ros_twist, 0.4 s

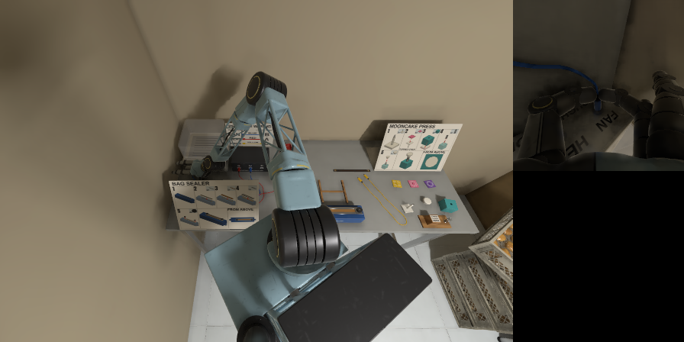R 770 155 37, 53 44 -72, 39 63 67, 1, tips 0 -15 157, 30 99 175, 0 9 160, -30 95 177. Base. Head -32 57. Camera 0 167 1096, 46 -28 -84, -52 -85 0

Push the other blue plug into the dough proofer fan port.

twist: {linear: {x: 0.003, y: -0.001, z: 0.005}, angular: {x: 0.00, y: 0.00, z: 0.00}}
gripper: {position: 0.000}
thumb: {thumb_x: 0.000, thumb_y: 0.008, thumb_z: -0.002}
index: {index_x: 0.000, index_y: 0.000, index_z: 0.000}
middle: {middle_x: 0.000, middle_y: -0.012, middle_z: -0.007}
ring: {ring_x: 0.000, ring_y: 0.000, ring_z: 0.000}
cmd_vel: {linear: {x: 0.000, y: 0.000}, angular: {z: 0.000}}
head: {pan: 0.00, tilt: 0.00}
